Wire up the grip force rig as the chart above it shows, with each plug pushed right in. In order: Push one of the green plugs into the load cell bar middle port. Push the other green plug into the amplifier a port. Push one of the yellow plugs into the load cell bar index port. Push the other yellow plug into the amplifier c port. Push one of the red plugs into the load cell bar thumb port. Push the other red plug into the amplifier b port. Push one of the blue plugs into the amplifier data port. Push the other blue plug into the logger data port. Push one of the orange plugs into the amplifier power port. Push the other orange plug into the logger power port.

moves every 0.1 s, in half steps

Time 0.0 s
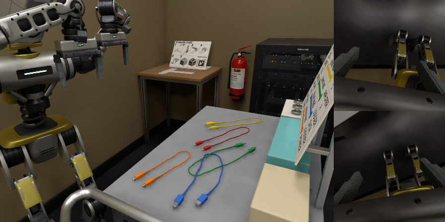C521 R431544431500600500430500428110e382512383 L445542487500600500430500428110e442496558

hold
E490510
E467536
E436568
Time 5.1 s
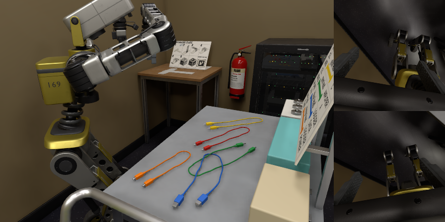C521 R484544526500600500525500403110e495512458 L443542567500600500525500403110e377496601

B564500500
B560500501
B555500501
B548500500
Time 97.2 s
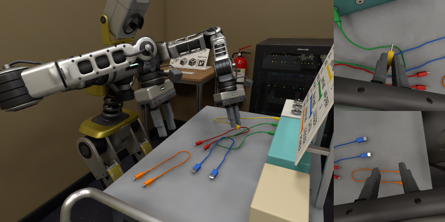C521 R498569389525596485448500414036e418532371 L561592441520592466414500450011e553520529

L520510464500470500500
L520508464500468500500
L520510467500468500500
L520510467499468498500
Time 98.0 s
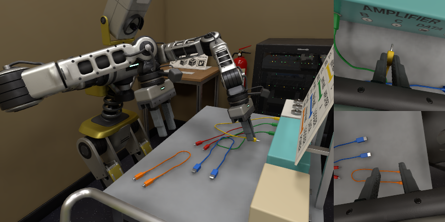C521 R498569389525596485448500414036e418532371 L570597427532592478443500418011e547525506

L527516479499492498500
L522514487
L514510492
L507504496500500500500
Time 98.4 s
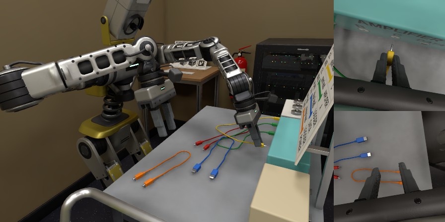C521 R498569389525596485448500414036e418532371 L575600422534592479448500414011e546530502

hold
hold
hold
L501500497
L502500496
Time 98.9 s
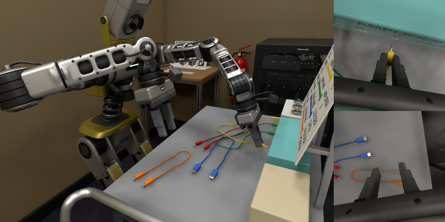C521 R498569389525596485448500414036e418532371 L575600422534592480448500414011e546530502

L501500495
L502500496
L502500496
L502502496
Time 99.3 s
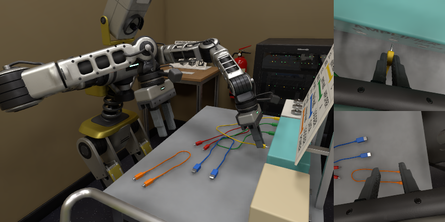C521 R498569389525596485448500414036e418532371 L576601421534592480448500414011e545531501

hold
hold
L500498500
hold
hold
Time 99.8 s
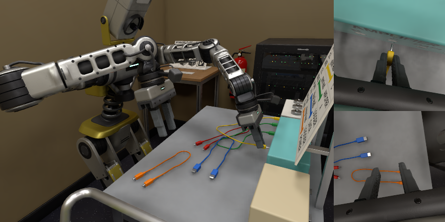C521 R498569389525596485448500414036e418532371 L576601421534592480448500414011e545531500

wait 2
L503500501
hold
L504500500
hold
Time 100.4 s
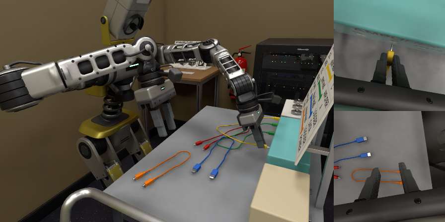C521 R498569389525596485448500414036e418532371 L577601421534592480448500414011e545531500

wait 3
L500502500
L502502499
hold
L502500499
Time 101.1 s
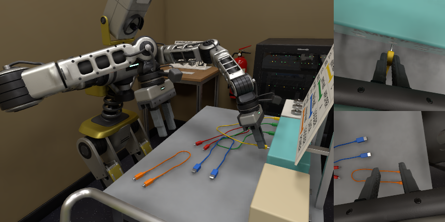C521 R498569389525596485448500414036e418532371 L577601421534592480448500414011e545532500

L502500499
hold
L501500497
hold
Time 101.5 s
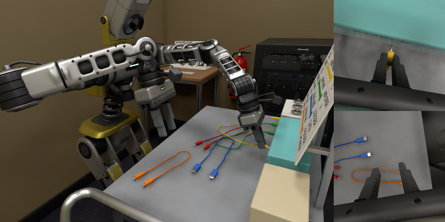C521 R498569389525596485448500414036e418532371 L577601420534592480448500414011e545532500

L502500499
hold
L503500498
hold
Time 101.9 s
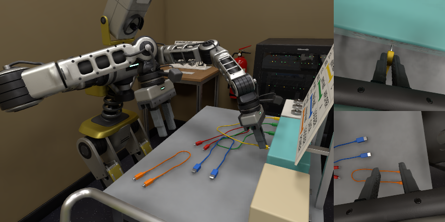C521 R498569389525596485448500414036e418532371 L578601420534592480448500414011e544532500

L503500498
hold
L503500498
hold
hold
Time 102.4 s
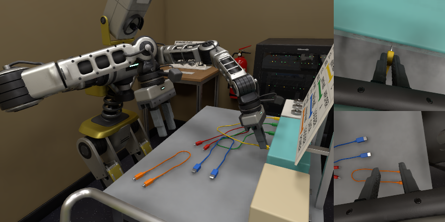C521 R498569389525596485448500414036e418532371 L578601420534592480448500414011e544532499

L503500498
hold
L505500497
hold
L505500497
L505500497
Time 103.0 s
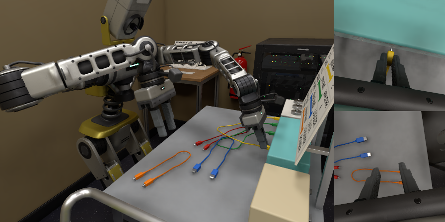C521 R498569389525596485448500414036e418532371 L579601420534592480448500414011e544533499

L507500496
L507500496
L507500496e497496495
L507500496
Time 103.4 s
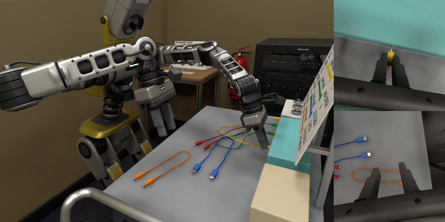C521 R498569389525596485448500414036e418532371 L579601419533592480448500414011e544533498

L509500495
L510500494
L510500494
L510500494
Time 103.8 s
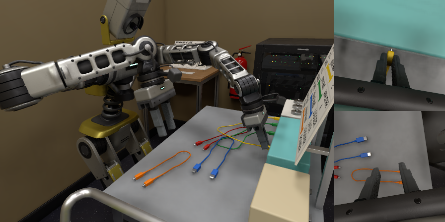C521 R498569389525596485448500414036e418532371 L579601419533592480448500414011e543533497

L512502493
hold
L510500494
hold
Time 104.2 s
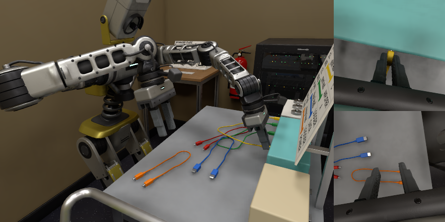C521 R498569389525596485448500414036e418532371 L580601419533592480448500414011e543533497

hold
hold
L505500497
L503500498
L502500499
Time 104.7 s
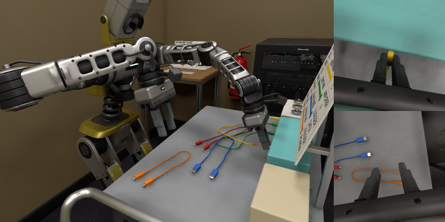C521 R498569389525596485448500414036e418532371 L580601419534592480448500414011e543533497

L500500500
hold
L498500501
hold
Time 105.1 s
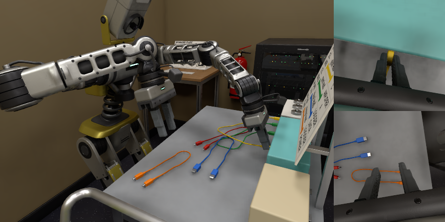C521 R498569389525596485448500414036e418532371 L580601419534592479448500414011e543533498

hold
hold
hold
hold
hold
hold
L497500502
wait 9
L498500501501500502514
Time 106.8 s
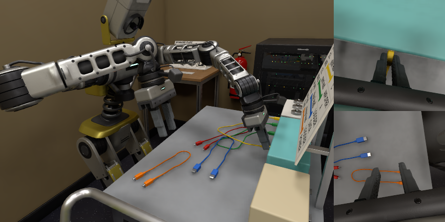C521 R498569389525596485448500414036e418532371 L580601419534592479448500414011e544533498

hold
hold
hold
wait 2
L498488501
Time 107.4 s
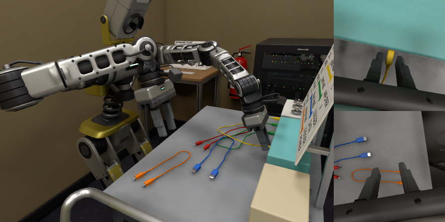C521 R498569389525596485448500414036e418532371 L580601419534592480448500414025e543533498

L493476504500500500497
L490464506500500500507
L486456508500502500500
L477460509502512499500
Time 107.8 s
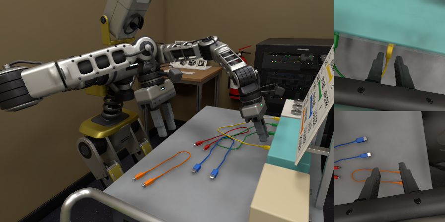C521 R498569389525596485448500414036e418532371 L577592420534592479447500415022e544528500

L470472511502524499500e509470527
L470486511503530501500
L471498510503532501500
L471504506503534501500
